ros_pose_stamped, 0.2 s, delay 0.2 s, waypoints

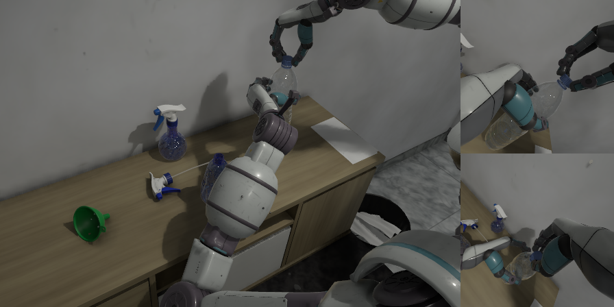R 761 -69 335, -1 0 -100, 94 35 0, 22, tips 21 38 152, 33 79 154, 9 82 154. L 763 -64 227, 33 -91 -26, -94 -34 0, 75, tips 22 -8 153, 30 -104 155, 6 -103 155. Camera 30 639 889, 59 -44 -68, -54 -84 7
right_pose: {position: {x: 0.7613, y: -0.0694, z: 0.3354}, orientation: {x: -0.571, y: -0.821, z: 0.000, w: 0.003}}
right_gripper: {position: 0.0218}
right_thumb: {thumb_x: 0.0209, thumb_y: 0.0381, thumb_z: 0.1524}
right_index: {index_x: 0.0331, index_y: 0.0788, index_z: 0.1537}
right_middle: {middle_x: 0.0088, middle_y: 0.0819, middle_z: 0.1536}
left_pose: {position: {x: 0.7634, y: -0.0638, z: 0.2270}, orientation: {x: 0.650, y: -0.454, z: 0.498, w: 0.350}}
left_gripper: {position: 0.0750}
left_thumb: {thumb_x: 0.0217, thumb_y: -0.0083, thumb_z: 0.1534}
left_index: {index_x: 0.0298, index_y: -0.1041, index_z: 0.1547}
left_middle: {middle_x: 0.0058, middle_y: -0.1033, middle_z: 0.1548}

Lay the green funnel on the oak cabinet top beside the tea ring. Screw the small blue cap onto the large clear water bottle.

right_pose: {position: {x: 0.7621, y: -0.0689, z: 0.3348}, orientation: {x: -0.813, y: -0.582, z: 0.001, w: 0.001}}
right_gripper: {position: 0.0075}
right_thumb: {thumb_x: 0.0237, thumb_y: 0.0640, thumb_z: 0.1432}
right_index: {index_x: 0.0313, index_y: 0.0673, index_z: 0.1503}
right_middle: {middle_x: 0.0084, middle_y: 0.0679, middle_z: 0.1484}
left_pose: {position: {x: 0.7631, y: -0.0638, z: 0.2267}, orientation: {x: 0.653, y: -0.455, z: 0.497, w: 0.347}}
left_gripper: {position: 0.0609}
left_thumb: {thumb_x: 0.0229, thumb_y: -0.0420, thumb_z: 0.1494}
left_index: {index_x: 0.0297, index_y: -0.0824, index_z: 0.1522}
left_middle: {middle_x: 0.0059, middle_y: -0.0912, middle_z: 0.1521}
